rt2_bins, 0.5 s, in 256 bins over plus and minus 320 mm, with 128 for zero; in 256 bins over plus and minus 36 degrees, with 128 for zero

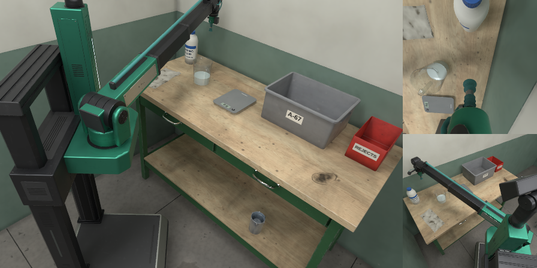R 509 921 1166, -4 4 -100, 44 90 2, 40. Camera 356 -977 1848, 6 78 -62, 100 -3 6

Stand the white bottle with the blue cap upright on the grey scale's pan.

0 92 159 123 121 121 148 0
